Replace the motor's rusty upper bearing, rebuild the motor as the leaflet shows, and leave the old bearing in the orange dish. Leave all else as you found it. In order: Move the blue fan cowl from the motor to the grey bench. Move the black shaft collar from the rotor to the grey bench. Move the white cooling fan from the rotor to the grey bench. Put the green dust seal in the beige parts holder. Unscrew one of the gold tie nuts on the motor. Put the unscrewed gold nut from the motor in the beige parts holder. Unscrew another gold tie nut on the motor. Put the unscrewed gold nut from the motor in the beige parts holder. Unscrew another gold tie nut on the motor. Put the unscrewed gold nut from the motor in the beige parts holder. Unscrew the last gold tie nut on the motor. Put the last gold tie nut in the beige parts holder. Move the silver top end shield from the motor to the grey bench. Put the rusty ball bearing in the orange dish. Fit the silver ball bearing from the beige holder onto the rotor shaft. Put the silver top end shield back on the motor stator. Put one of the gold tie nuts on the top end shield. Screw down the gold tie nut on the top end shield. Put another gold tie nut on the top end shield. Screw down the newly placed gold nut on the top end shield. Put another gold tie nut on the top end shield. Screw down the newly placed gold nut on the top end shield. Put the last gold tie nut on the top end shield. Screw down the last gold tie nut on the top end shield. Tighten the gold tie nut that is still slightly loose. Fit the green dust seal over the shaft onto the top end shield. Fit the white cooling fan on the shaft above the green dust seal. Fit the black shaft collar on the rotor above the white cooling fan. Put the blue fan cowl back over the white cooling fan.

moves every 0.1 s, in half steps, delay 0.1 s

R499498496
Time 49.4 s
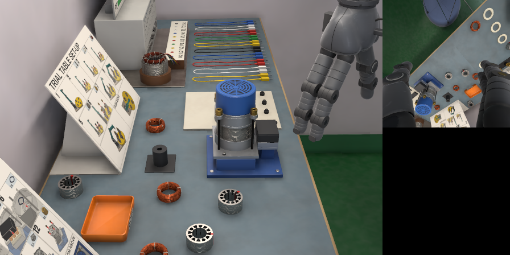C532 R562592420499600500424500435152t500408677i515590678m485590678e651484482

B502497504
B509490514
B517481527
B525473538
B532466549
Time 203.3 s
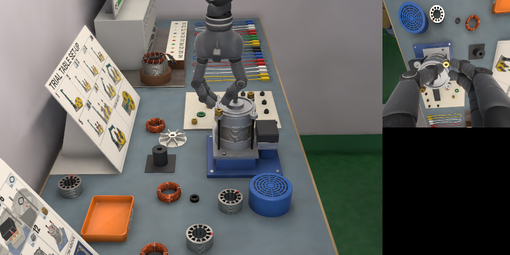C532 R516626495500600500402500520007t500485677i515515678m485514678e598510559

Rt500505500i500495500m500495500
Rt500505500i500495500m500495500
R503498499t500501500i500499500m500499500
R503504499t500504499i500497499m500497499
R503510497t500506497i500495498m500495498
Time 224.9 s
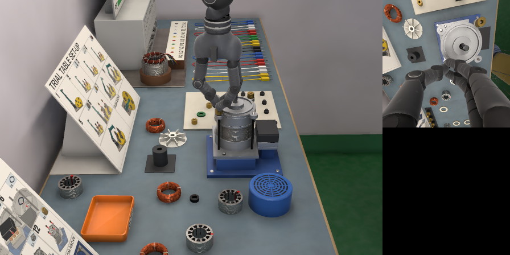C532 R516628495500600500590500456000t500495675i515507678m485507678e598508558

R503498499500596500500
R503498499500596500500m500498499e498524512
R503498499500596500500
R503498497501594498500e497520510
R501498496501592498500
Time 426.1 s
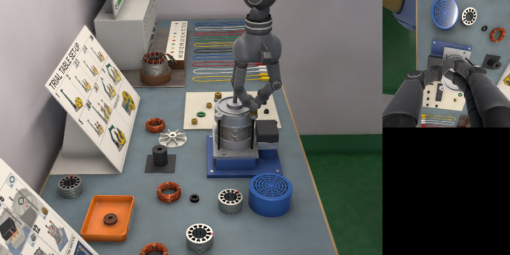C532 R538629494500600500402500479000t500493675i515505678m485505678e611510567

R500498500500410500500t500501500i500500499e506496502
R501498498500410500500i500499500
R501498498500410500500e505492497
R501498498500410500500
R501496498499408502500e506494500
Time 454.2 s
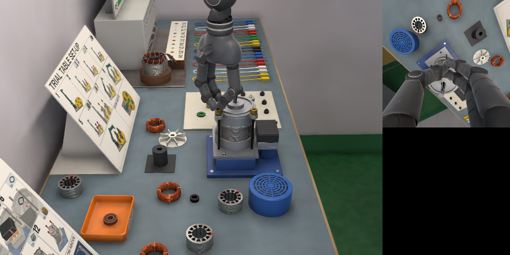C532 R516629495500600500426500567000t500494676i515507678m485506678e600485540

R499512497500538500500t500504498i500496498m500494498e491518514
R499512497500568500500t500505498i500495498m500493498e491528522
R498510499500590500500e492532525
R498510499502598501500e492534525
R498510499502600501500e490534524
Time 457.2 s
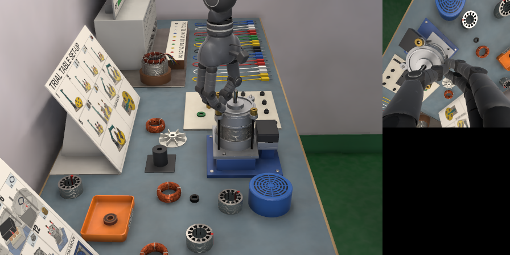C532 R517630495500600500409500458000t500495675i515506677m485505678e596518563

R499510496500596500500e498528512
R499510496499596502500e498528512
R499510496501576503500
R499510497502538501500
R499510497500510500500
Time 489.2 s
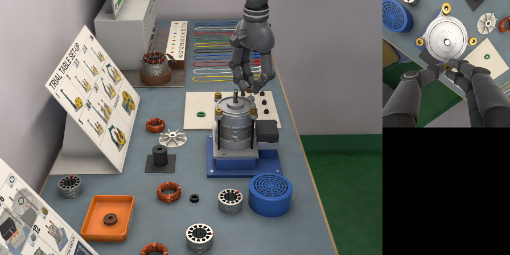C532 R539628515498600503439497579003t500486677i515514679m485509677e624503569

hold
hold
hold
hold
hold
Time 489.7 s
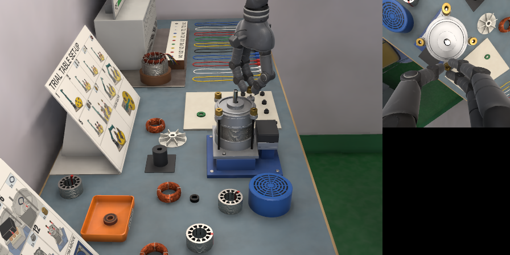C532 R539628515498600503439497579004t500485677i515513679m485509677e624504569

R504498499
R508502502
R506506500500502500500
R503508497500504500500
R501508496500512500500
R501508496500522500500
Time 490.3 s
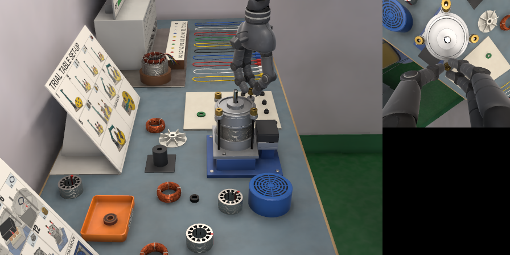C532 R540630515499600503441497581004t500485677i515513679m485509677e624505570

R501506498502522501500
R501504498502516501500
R501500496500508500500
Rt500504499m500499500
hold
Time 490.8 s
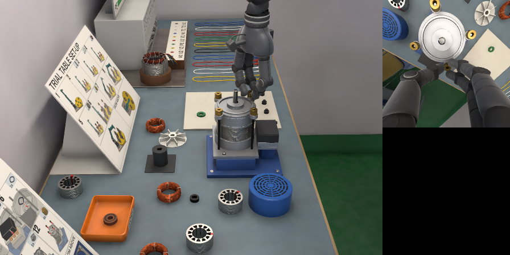C532 R539632515499600503454497589004t500485677i515513678m485510677e623506571

hold
Rt500502499i500498499
Rt500499500i500499500m500501500
Rt500498500i500501500m500502500
Rt500497500i500503500m500504500
Rt500497500i500504500m500504500
hold
Rt500499500m500502500
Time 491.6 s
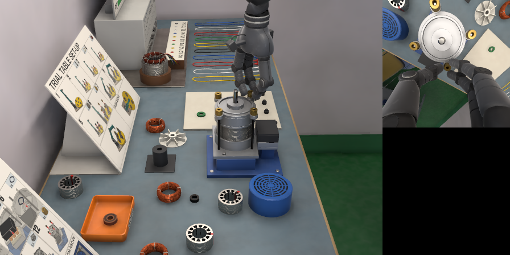C532 R539632515499600503454497589011t500481677i515517679m485513677e623506571

Ri500501500m500502500
R501492498m500503501
R501486498
R501482498498488499500e509492499
R501480498496466499500i500499500m500501500
R499484497496464499500
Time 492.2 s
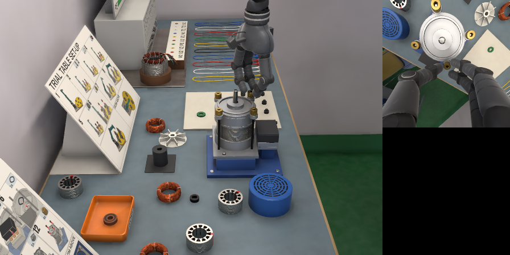C532 R539629515499600502447498585013t500481677i515518679m485516678e625504570

R499490497496482499500
R501496498
hold
hold
Rt500506500i500494500m500495500
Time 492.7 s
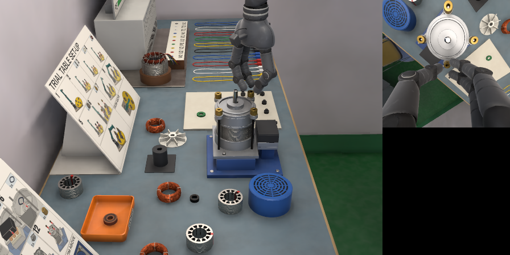C532 R539628515500600500437500578013t500481677i515517679m485517678e626505571

hold
Rt500506500i500494499m500495500
Rt500506500i500494499m500495500
R499500497t500505500m500495500
R499508496t500502499i500499499m500499499
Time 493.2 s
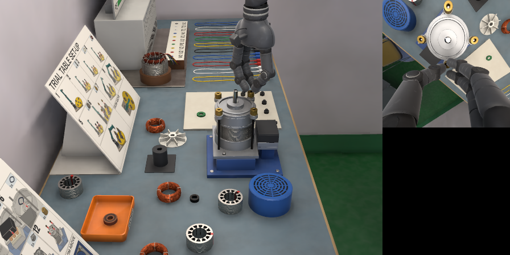C532 R539628515500600500437500578000t500490677i515508678m485509678e626505571

R499510496502506501500t500505498i500496499m500496499
R499508496502516501500t500507497i500494498m500495498
R499508497500540500500m500494498
R498506499500570500500t500506498i500495498e496514505
R498506499502588501500
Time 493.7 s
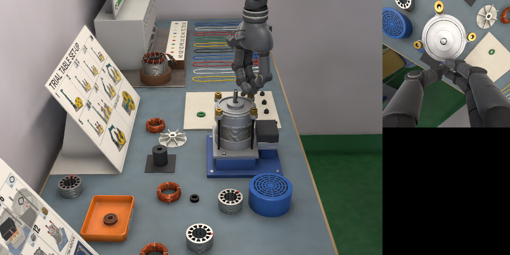C532 R539629515500600500464500593000t500493675i515506677m485506677e624506571

R498506499502592501500
R497506501500594500500e497520510
R499506502500596500500
R500506500503594499500
R502506501503594499500e497518510
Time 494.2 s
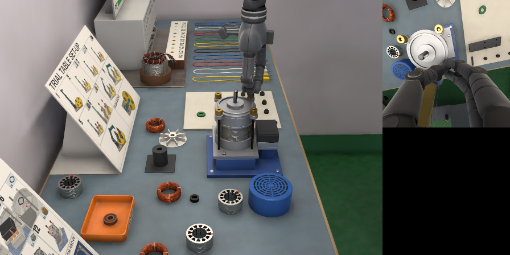C532 R538630515500600500550500587000t500494675i515506677m485506677e623510573

R501506503502594501500
R501506503502594501500e499518508
R503506503503594499500
R504506501501594498500e496518507
R504506501501594498500
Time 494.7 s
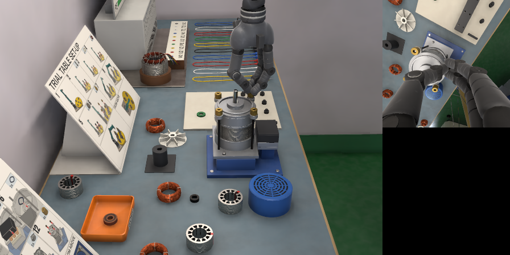C532 R538630515500600499599500516000t500494675i515506677m485506677e624513575

R506506502503596499500e497518510
R506506500503594499500
R504506499501594498500e499518508
R506506500501594498500
R507506498501596498500e501520511
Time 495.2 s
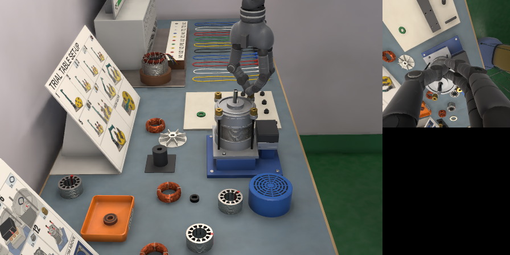C532 R538630516500600500574500433000t500494675i515506677m485506677e624517576

R505508497500594500500
R505508497500592500500e501518509
R506506496501594498500e500512506
R506506496501596498500
R504508495501594498500
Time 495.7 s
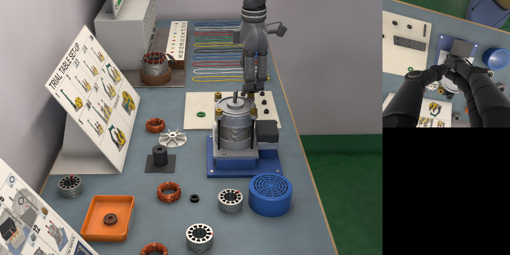C532 R538630516500600500493500400000t500494675i515506677m485506677e624519578

R504508495498594499500e501518509
R504506495500594500500e503516509
R504506495500594500500
R502506494500594500500e501520509
R502508494500594500500
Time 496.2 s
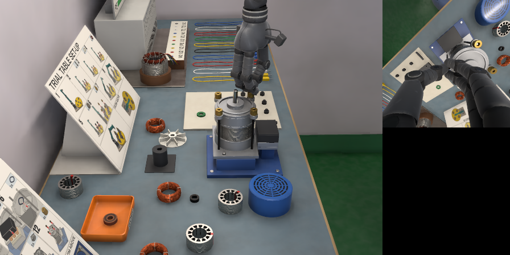C532 R539630516500600500418500442000t500494675i515505677m485506677e623522579

R500508494500594500500e502514507
R500506494500590500500e505488497
R500506494499590502500e506484496
R498506493499594502500
R499508496500584500500e502514507
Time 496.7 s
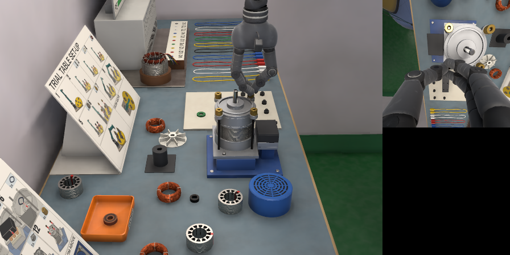C532 R539630515500600500404500527000t500494675i515505677m485506677e623520578

R499508497500546500500
hold
hold
hold
R500496500501496503500e508494501
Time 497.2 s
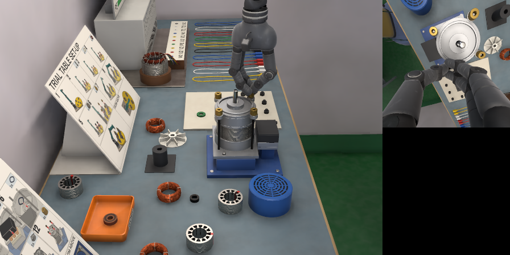C532 R539630515500600500411501545000t500494675i515505677m485506677e623520578

R500486500501484503500e511472491
R501486498500458500500e512466489
R503490497500432500500t500501500i500499500m500501500e509478492
R503494497500418500500m500500501e507490498
R502496501500412500500i500499500m500499500
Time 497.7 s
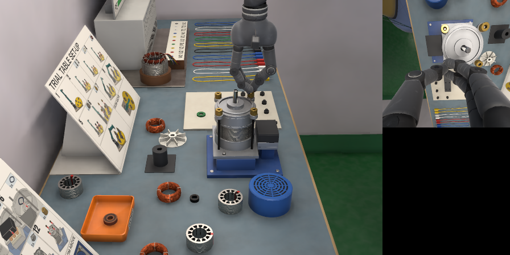C532 R539628515500600500400500500000t500493676i515506678m485507678e625513575

R502498501500410500500m500499500e504494499
R501498498500408500500t500501500
R499498497500406500500e504492499
R501498498500408500500
R501496498500410500500i500499500e503492497
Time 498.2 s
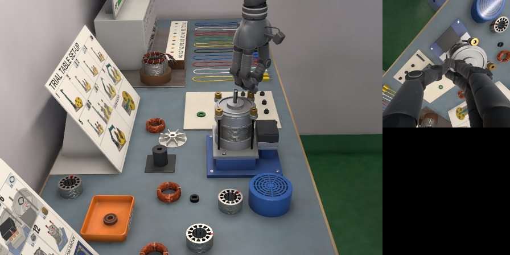C532 R539628516500600500437500422000t500493676i515506678m485507678e625511574

R501498498500410500500t500500499e501504503
R499498497500410500500
R499498497500410500500
R499498496500410500500t500502500e501494498
R501498496500408500500i500498499m500498499
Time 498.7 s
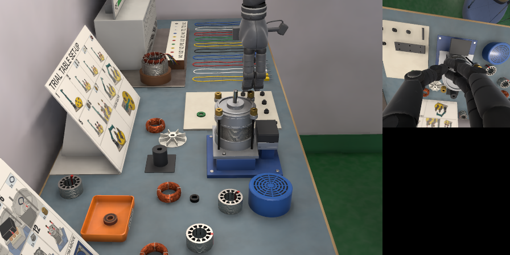C532 R538628516500600500519500402000t500493676i515506678m485507678e625510573

R501496496500410500500m500499500e501490496
R499496496500410500500t500501500i500499500
R499496496500408500500t500500499e500490494
R501498496500408500500t500500499
R501498496500408500500i500499500e502490494
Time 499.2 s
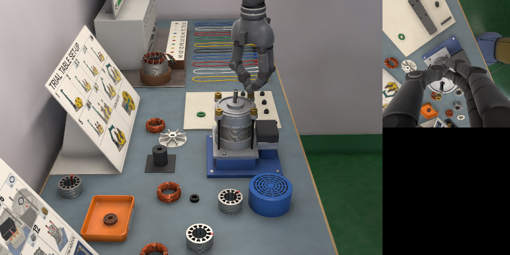C532 R538628516501600500588500452000t500493676i515506678m485507678e625506571

R499498496500408500500t500501500i500499500
R499496496500406500500i500499499e502488494
R501496496497404501500
R504496495497404501500e504490495
R503498497500404500500
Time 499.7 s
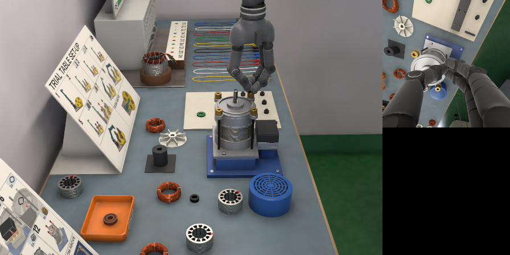C532 R538628515500600500591500541000t500493676i515506678m485507678e625502568

R501498496500404500500e499488491
R501498496500402500500
R503496497499404502500e504488493
R504496495499408502500
R503498497500408500500
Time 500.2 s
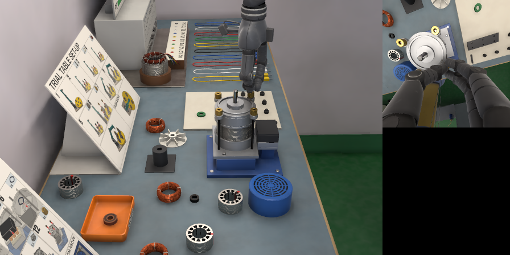C532 R538628515500600500523500597000t500493676i515506678m485507678e625497566

R503498499500408500500e502490494
R503496499500408500500
R503496497500408500500e502488492
R503498497500412500500
R501504496500444500500
